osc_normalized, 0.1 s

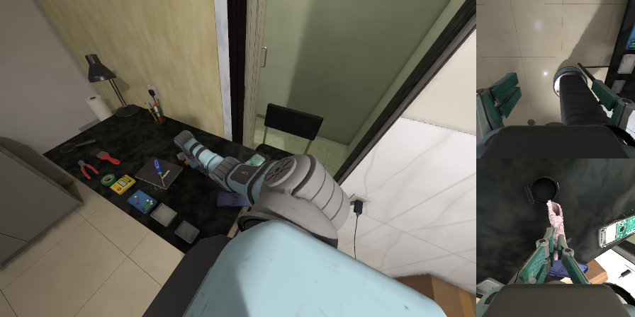R 437 -417 90, -12 -21 -97, -49 -84 24, 4. L 553 212 300, 0 0 -100, 0 -100 0, 120. Camera 60 -68 740, 33 -57 -75, -87 -50 0

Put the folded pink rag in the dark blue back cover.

[-0.067, 0.006, 0.008, -0.001, -0.003, 0.109, 0.98, 0.000, 0.000, 0.000, 0.000, 0.000, 0.000, -1.00]
